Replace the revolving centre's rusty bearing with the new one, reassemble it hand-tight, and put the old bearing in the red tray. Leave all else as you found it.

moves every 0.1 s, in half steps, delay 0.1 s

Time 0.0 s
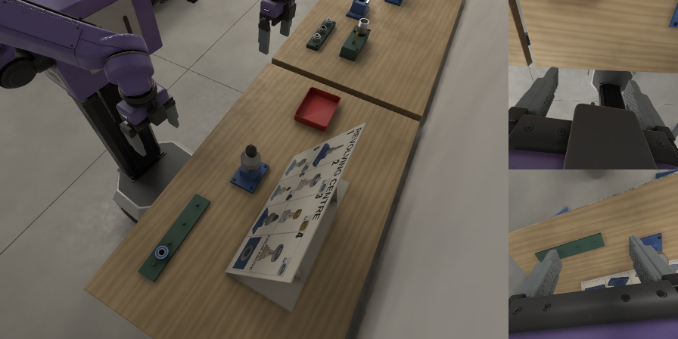C558 R443640357500600500561500579094e363560363 L514634440500600500440500420094e445555480

hold
B505500500
B518500501
B535500501
B548500501
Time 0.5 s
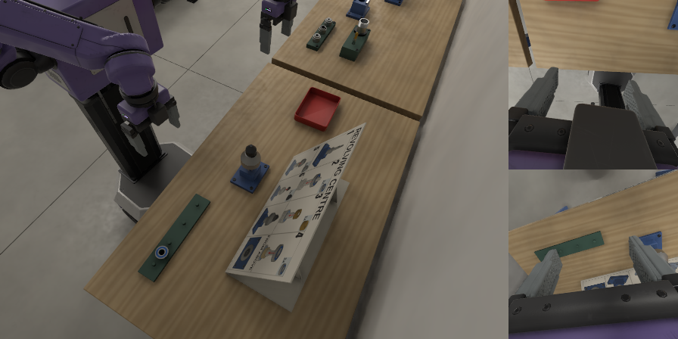C558 R447639354501600499561500579094e368560360 L518633437501600499440500420094e450555476

B553500501
B549500502
B536500502
B518500501
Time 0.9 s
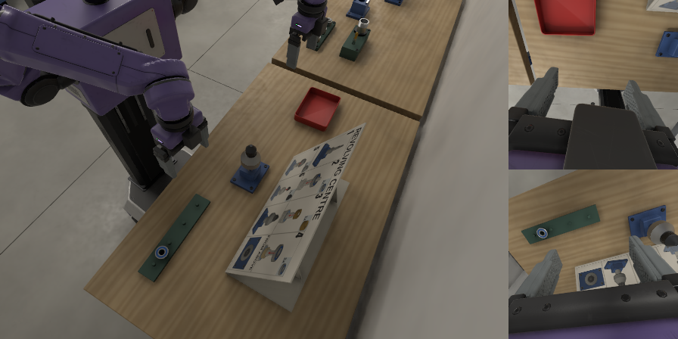C558 R465641341499600501561500580094e384560348 L536635424499600500440500420094e465555465

hold
hold
hold
hold
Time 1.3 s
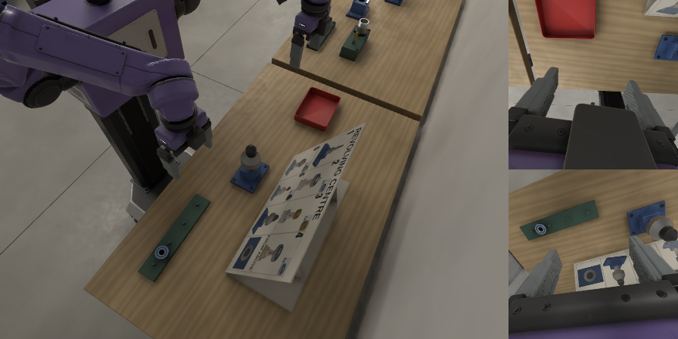C558 R464640342500600500560500580094e385560347 L534634425500600500440500420094e466555464

hold
hold
hold
hold
